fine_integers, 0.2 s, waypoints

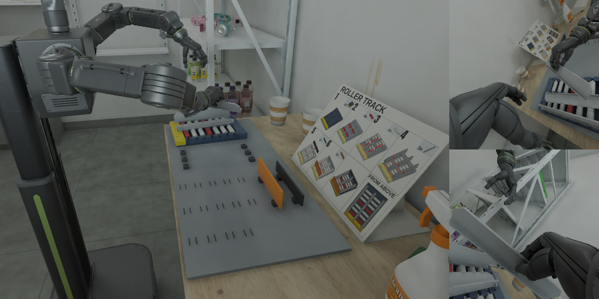R 537 -11 154, 49 51 -71, 50 50 70, 0, tips 13 33 104, 20 43 106, 6 44 105, -9 36 47, -18 35 43. L 501 198 253, 7 -5 -100, -81 58 -9, 64, tips 13 -1 105, 20 -77 106, 5 -77 105, -8 -34 55, -18 -32 50. Base. Camera 252 -1100 541, 25 85 -46, 96 -28 0
53670,-1149,15422,10177,24734,10289,0,1315,3338,10434,2034,4321,10583,568,4382,10524,-875,3585,4715,-1834,3521,4271,50090,19842,25311,-14144,27592,-1191,6355,1280,-94,10466,2001,-7724,10583,510,-7693,10496,-798,-3354,5497,-1783,-3245,5009,0,0,0

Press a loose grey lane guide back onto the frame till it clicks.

53647,-1991,15108,8700,26952,8843,0,2031,6953,8125,1379,2219,9459,367,2500,9338,-891,3601,4700,-1801,3521,4262,50094,19846,25340,-14143,27595,-1204,6383,1286,-38,10467,1999,-7742,10581,505,-7746,10581,-804,-3352,5431,-1763,-3248,5021,-1,0,-1
